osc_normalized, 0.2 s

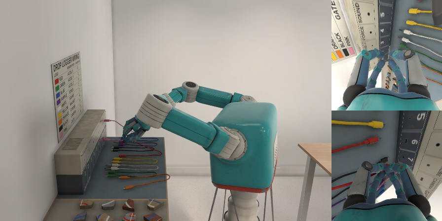R 575 130 66, 63 32 -71, 76 -44 48, 3, tips 0 -11 120, 3 0 117, 0 6 117, -13 0 121. L 478 276 161, 66 39 -64, -4 -84 -55, 18, tips 0 17 121, 15 0 120, 0 -14 121, -15 0 121. Base. Camera -148 1346 650, 37 -88 -29, -92 -39 2

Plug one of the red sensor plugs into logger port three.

[-0.031, -0.179, 0.094, -0.041, 0.146, -0.121, 1.00, 0.000, -0.014, 0.012, 0.019, 0.000, 0.016, 0.000, 0.016, 0.017, -0.017, 0.000, 0.021, -0.001, -0.002, -0.001, 0.000, 0.000, 0.000, 0.54, 0.000, 0.000, 0.000, 0.000, 0.000, 0.000, 0.000, 0.000, 0.000, 0.000, 0.000, 0.000, 0.000, 0.000, 0.000]
